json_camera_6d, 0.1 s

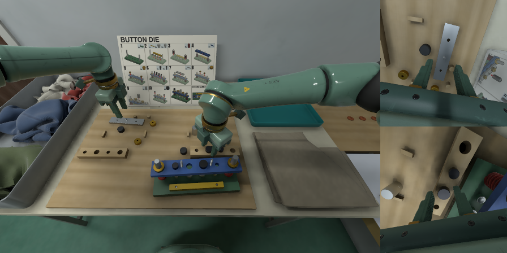R 65 72 506, 0 65 76, 59 62 -52, 38. L -274 -64 593, 0 64 77, 9 -76 64, 42. Base. Head 0 50. Camera 498, 0 -64 -77
{"right": {"position": [0.065, 0.072, 0.506], "rotation": [0.810, -0.447, 0.379, 0.586, 0.619, -0.522], "gripper": 0.038}, "left": {"position": [-0.274, -0.064, 0.593], "rotation": [-0.996, -0.072, 0.058, 0.093, -0.765, 0.638], "gripper": 0.042}, "base": [0.000, 0.000, 0.000], "head": [-0.002, 0.874]}

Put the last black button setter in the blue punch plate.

{"right": {"position": [0.064, 0.075, 0.507], "rotation": [0.810, -0.450, 0.375, 0.586, 0.624, -0.517], "gripper": 0.000}, "left": {"position": [-0.274, -0.064, 0.593], "rotation": [-0.996, -0.072, 0.058, 0.093, -0.765, 0.638], "gripper": 0.042}, "base": [0.000, 0.000, 0.000], "head": [-0.003, 0.874]}
